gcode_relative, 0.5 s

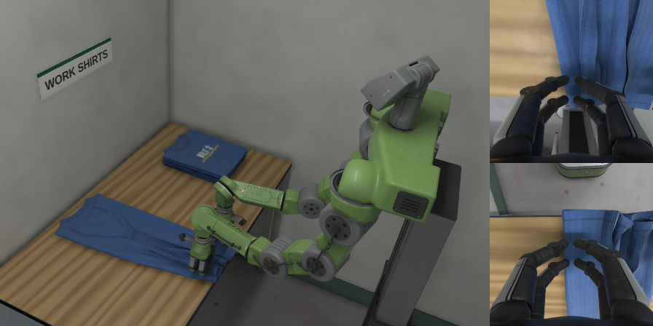R 533 -106 850, 0 0 -100, 1 100 0, 6, tips 18 -11 147, 18 11 147, -18 11 147, -18 -11 146. L 535 64 850, 0 0 -100, -1 -100 0, 7, tips 18 11 146, 18 -11 147, -18 -12 146, -18 11 147. Base. Camera 45 1124 2195, 27 -76 -59, -92 -39 9

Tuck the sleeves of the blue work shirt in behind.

T1 G91 G1 X2.7 Y0.3 Z-7.7 A0.0 B0.0 C0.0 S6.3
T2 G91 G1 X1.9 Y-0.7 Z-7.9 A0.0 B0.0 C0.0 S5.8
